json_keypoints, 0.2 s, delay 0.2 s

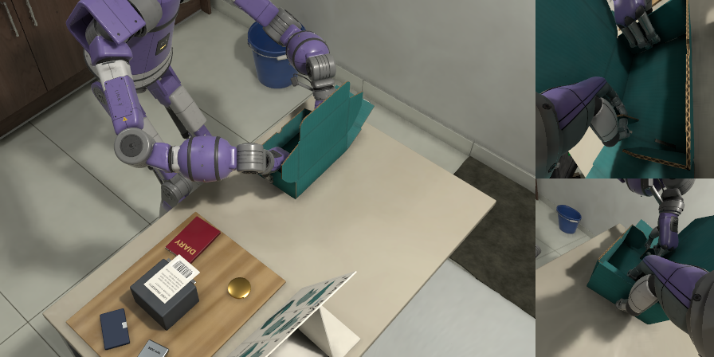R 519 -96 828, 0 4 -100, 4 100 4, 8, tips 15 30 124, 22 53 121, 5 54 120, -12 52 64. L 568 95 832, 12 14 -98, -59 81 5, 0, tips 13 -34 107, 20 -48 107, 7 -46 61, -10 -44 56. Base. Camera 1220 -1007 2246, -39 49 -78, 80 60 -3
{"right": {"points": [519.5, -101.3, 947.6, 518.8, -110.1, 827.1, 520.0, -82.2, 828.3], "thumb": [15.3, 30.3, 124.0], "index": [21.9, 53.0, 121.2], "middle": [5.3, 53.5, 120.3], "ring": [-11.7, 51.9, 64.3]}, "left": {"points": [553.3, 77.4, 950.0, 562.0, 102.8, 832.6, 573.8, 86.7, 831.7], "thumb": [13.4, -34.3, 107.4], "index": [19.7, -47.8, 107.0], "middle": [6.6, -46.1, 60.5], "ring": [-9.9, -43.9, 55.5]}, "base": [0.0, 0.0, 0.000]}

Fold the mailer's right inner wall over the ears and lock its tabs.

{"right": {"points": [521.7, -92.0, 937.6, 521.3, -105.6, 818.0, 522.7, -85.7, 817.4], "thumb": [18.3, 59.5, 112.3], "index": [21.9, 52.8, 121.2], "middle": [5.3, 53.9, 120.6], "ring": [-10.9, 45.9, 60.7]}, "left": {"points": [554.3, 81.3, 942.1, 560.9, 105.3, 824.3, 572.9, 89.3, 823.4], "thumb": [18.8, -53.8, 95.0], "index": [22.7, -36.8, 96.7], "middle": [6.4, -44.8, 62.7], "ring": [-9.8, -43.0, 55.6]}, "base": [0.0, 0.1, 0.000]}
